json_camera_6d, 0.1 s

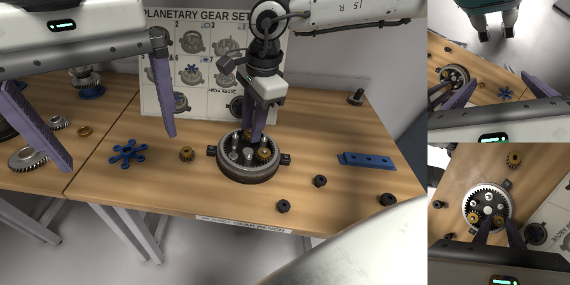R 94 -29 525, 0 69 72, -33 -68 65, 38. L -127 0 281, 0 69 72, -89 33 -31, 128. Base. Head -27 46. Camera 1265, 0 -69 -72
{"right": {"position": [0.094, -0.029, 0.525], "rotation": [-0.943, 0.243, -0.229, -0.334, -0.681, 0.652], "gripper": 0.038}, "left": {"position": [-0.127, 0.000, 0.281], "rotation": [0.452, 0.644, -0.617, -0.892, 0.326, -0.313], "gripper": 0.128}, "base": [0.000, 0.000, 0.000], "head": [-0.469, 0.807]}

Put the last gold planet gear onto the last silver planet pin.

{"right": {"position": [0.094, -0.033, 0.520], "rotation": [-0.942, 0.243, -0.229, -0.334, -0.681, 0.651], "gripper": 0.045}, "left": {"position": [-0.127, 0.000, 0.281], "rotation": [0.452, 0.644, -0.617, -0.892, 0.326, -0.313], "gripper": 0.128}, "base": [0.000, 0.000, 0.000], "head": [-0.469, 0.807]}
